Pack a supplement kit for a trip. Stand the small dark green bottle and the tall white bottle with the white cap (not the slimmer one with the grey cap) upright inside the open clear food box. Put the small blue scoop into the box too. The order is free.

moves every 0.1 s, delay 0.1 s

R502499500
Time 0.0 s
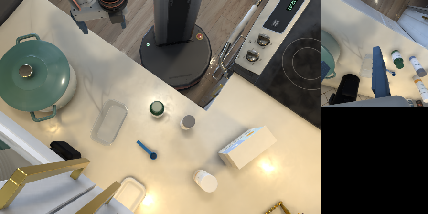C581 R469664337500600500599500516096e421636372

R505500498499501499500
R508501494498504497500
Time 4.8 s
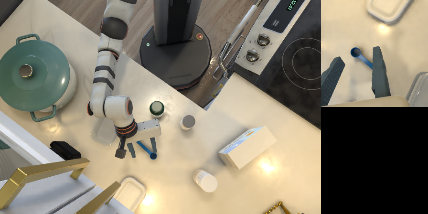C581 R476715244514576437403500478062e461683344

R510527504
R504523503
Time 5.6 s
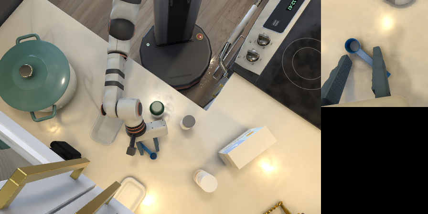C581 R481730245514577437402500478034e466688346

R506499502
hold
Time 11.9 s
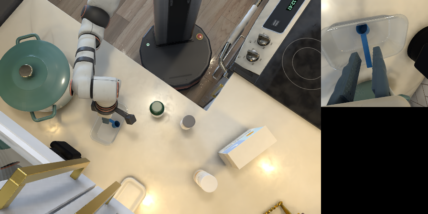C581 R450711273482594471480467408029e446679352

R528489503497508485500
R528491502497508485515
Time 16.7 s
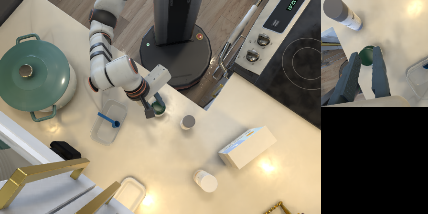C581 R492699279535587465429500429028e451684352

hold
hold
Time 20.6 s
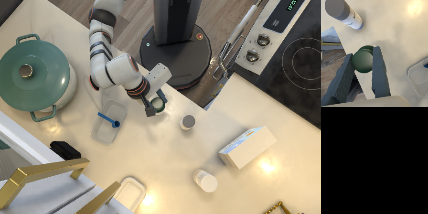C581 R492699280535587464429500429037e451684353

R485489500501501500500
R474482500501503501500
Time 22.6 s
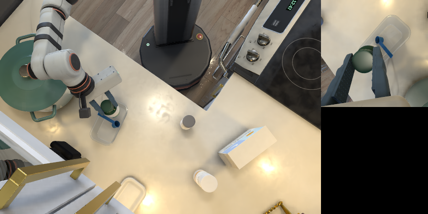C581 R452694278527587458416500446037e428663364

R501526501
R501521501
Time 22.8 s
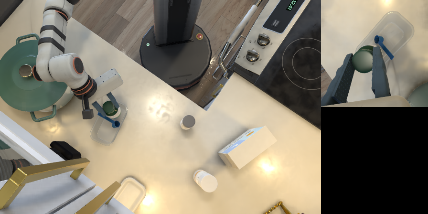C581 R452701278527587458416500446037e428665365

R501516501
R501512501
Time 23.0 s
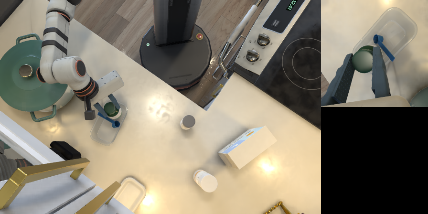C581 R452705278527587458416500446037e429667366

R501509501500500500517
hold
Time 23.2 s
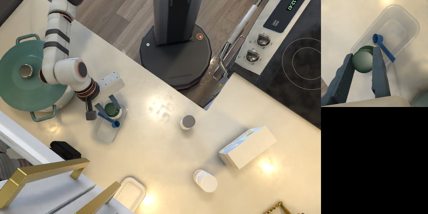C581 R452708278527587458416500446037e429668366

R501501501
hold
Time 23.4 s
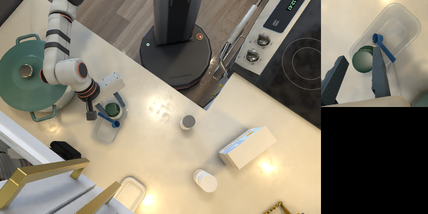C581 R452708278527587458416500445054e430669366

hold
hold
R500491499
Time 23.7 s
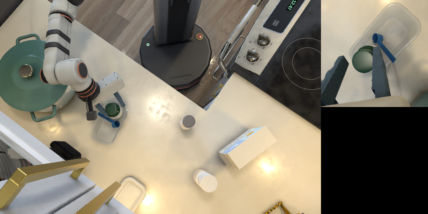C581 R452709278527587458416500446054e430669366

R500483497499500500500
R507476491497502499500
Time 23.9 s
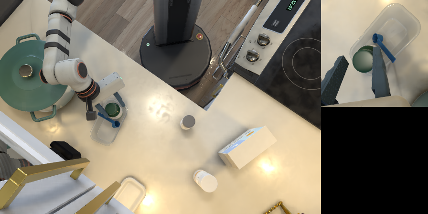C581 R452706278527587458416500446054e429667366

R516472484494505497507
R528472475491508494500
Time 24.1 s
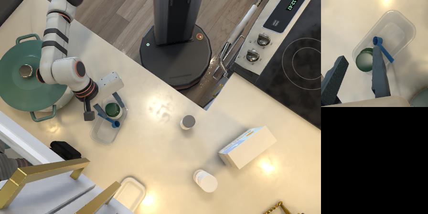C581 R453702276527586456415499447054e430667365

R537475469488509493516
R541477466487509493500
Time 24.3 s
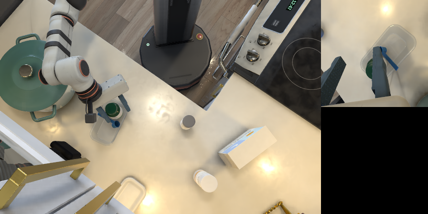C581 R458696271528581449412500452061e433670361

R541477465488508492507
R541475466489507492500
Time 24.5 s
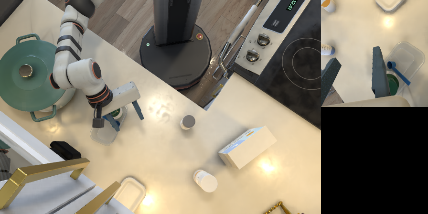C581 R467691263528575440409500458071e438674356

R541475466490506493500
R541476467491504494500
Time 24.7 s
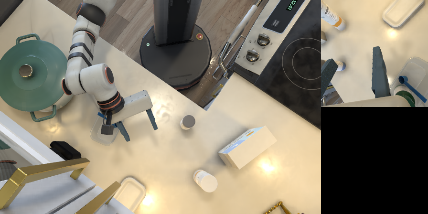C581 R475686255529568433407503463078e446677350

R541477468491503494500
R540477468491501495500
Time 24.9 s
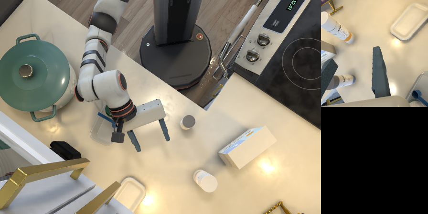C581 R484681247529562427406505466078e455679344

R539477469492500496500
R540477470492499497500
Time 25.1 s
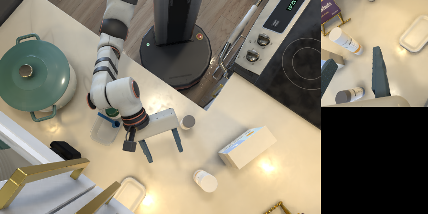C581 R493676240530556423406507467078e463678338

R541477470492498498500
R541476470492497499500
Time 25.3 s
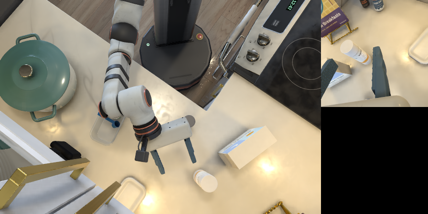C581 R504670231533550420406507466078e475672331

R540477471491495500500
R536480475492495501500
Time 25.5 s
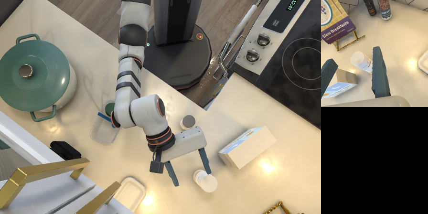C581 R510666225534547418407506465078e479669329

R530484480493496501500
R521488487494497501500
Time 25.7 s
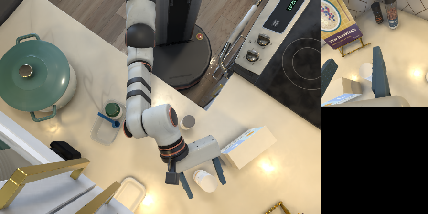C581 R518662219537542417408503461078e484662326

R513493494496498501500
R507497498
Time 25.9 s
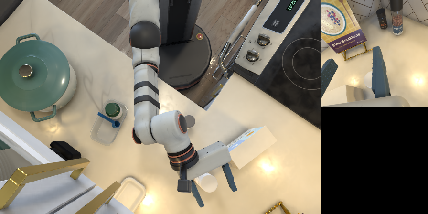C581 R523659215538539416409501459078e487656324

hold
hold
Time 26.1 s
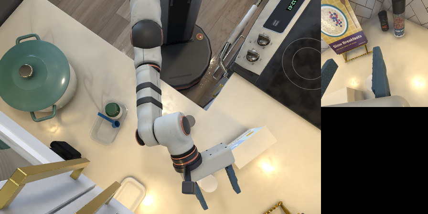C581 R525658215539538416409500458078e488654324

hold
hold
hold
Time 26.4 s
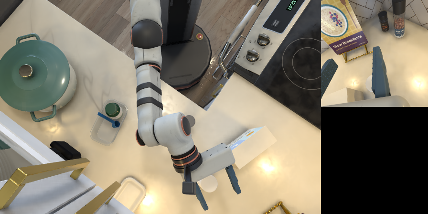C581 R525658215539538416409500458078e488654324

R500499503
hold
hold
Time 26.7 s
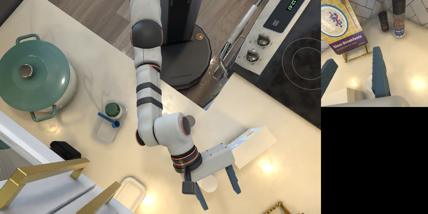C581 R525658215539538416409500458078e488655324

hold
R501501502
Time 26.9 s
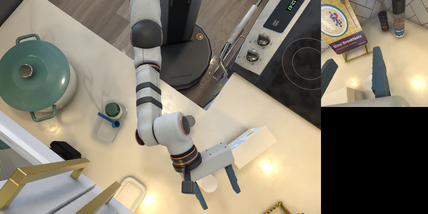C581 R525658215539538416409500458078e488655324

R501507502e500506499
R501515501e500513500
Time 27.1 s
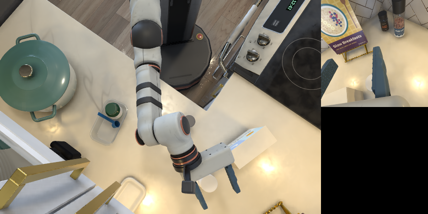C581 R525659215539538416409500458078e488655324

R501522501e500519500
R501521502e500520500
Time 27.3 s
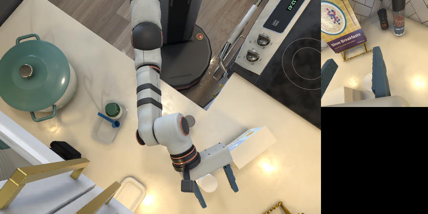C581 R525665215539538416409500458078e488660324

R501517502e500517500
R501514502e500514499
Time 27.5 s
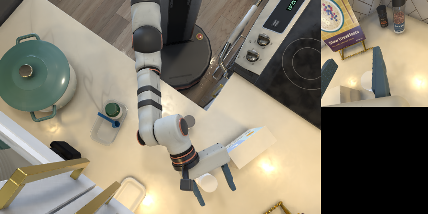C581 R525668215539538416409500458078e488663324

R501514502e500514499
R501514502e500514499
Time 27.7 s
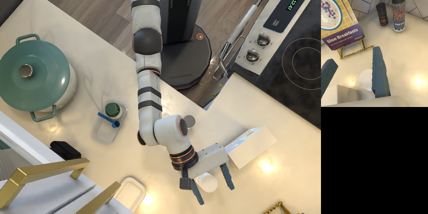C581 R525671215539538416409500458078e488666324

R501513502e500514499
R501513501e500514499
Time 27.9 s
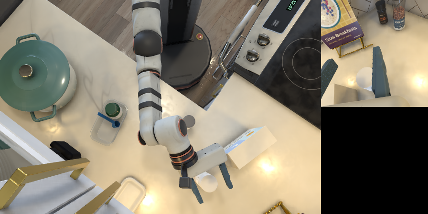C581 R525675215539538416409500458078e488669324

R501513501e500515499
R501508502e500511499
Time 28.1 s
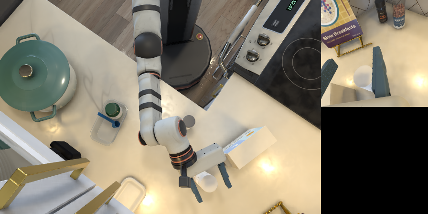C581 R525678215539538416409500458078e488673324

Re500504499
hold
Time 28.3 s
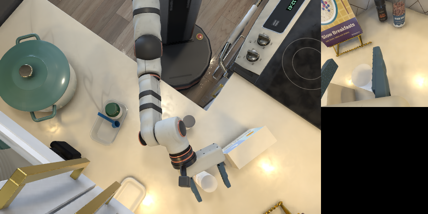C581 R525679215539538416409500458078e488676324

hold
hold
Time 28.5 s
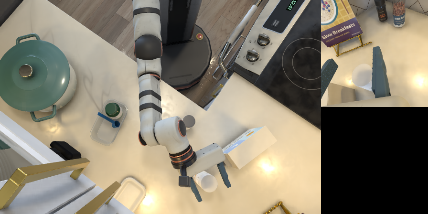C581 R525679215539538416409500458078e488676324

R501501501
R503506502
R506513504
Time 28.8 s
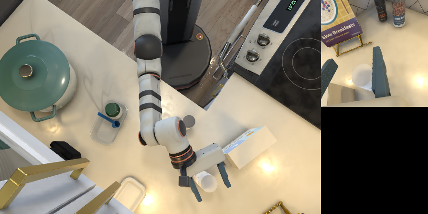C581 R525680215539538416409500458078e488676324

R508522505
R508529505
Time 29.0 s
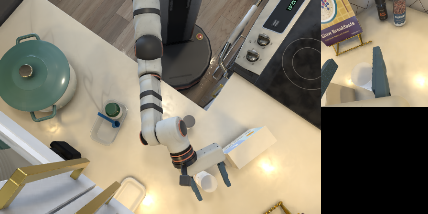C581 R526682215539538416409500458078e488678324

R505528504
R503522503
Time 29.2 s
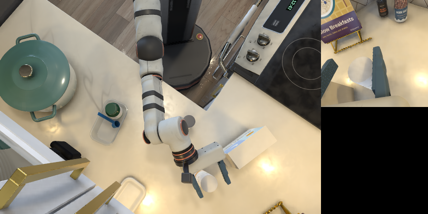C581 R528691216539538416409500458078e489683326

R502516502
R502511502500499501479
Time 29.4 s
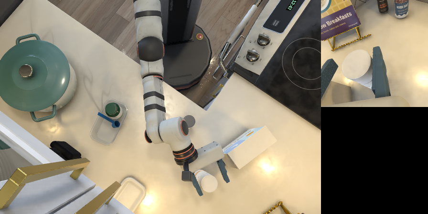C581 R528694216539538416409500458078e489684326

R503506503
R504502503500500500500
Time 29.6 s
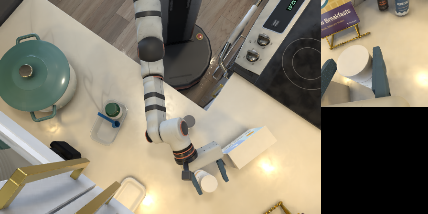C581 R528697216539538416409500457078e489684326

R504499502
R502499502
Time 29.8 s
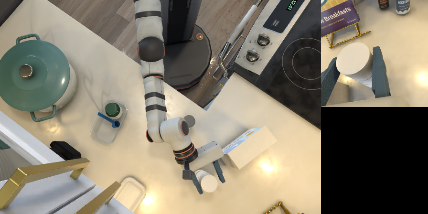C581 R529697217539538416410500457057e490685327

hold
R500499502500500500460
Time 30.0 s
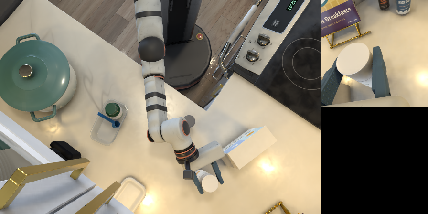C581 R529697217539538416409500458057e490685327

R501499501500500500460
R501499501500500500490
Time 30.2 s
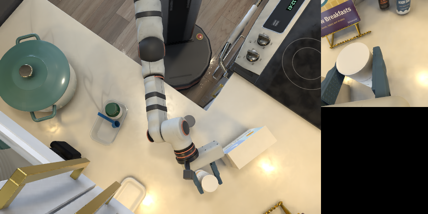C581 R529697217539538416409500457051e490685327

R501499502500500500490
R500498502500500500490
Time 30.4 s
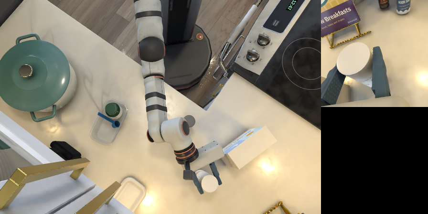C581 R529697217539538416409500457051e490685326

R499494501
R498488500
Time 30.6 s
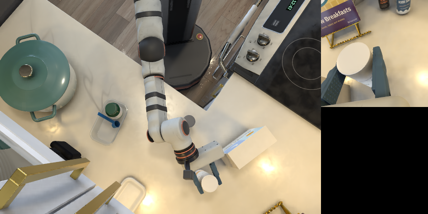C581 R529697217539539416409500457051e490685327

R499481501
R502475502
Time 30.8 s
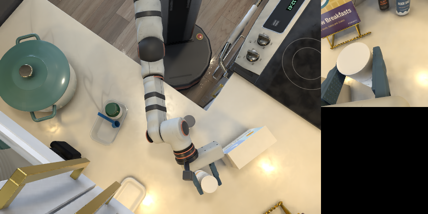C581 R528695216539539417410500457051e490684326

R503478503
R503484503
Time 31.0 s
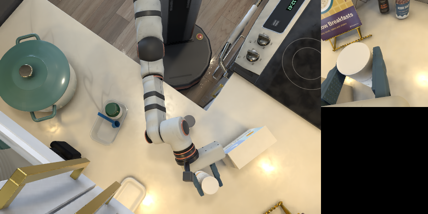C581 R528690216539538416409500458051e489682326

R502491502
hold
